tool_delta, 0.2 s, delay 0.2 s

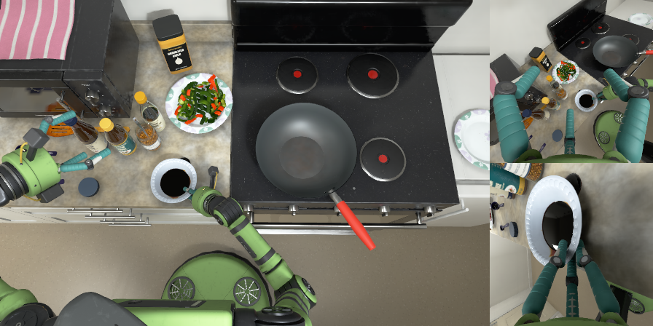R -187 1094 248, -59 70 40, 77 36 52, 16. L -313 636 251, 55 50 67, 83 -26 -49, 102. Camera 1121, -1 95 30, 100 1 0

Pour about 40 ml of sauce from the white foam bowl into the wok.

R501499499500500500493 L500500500
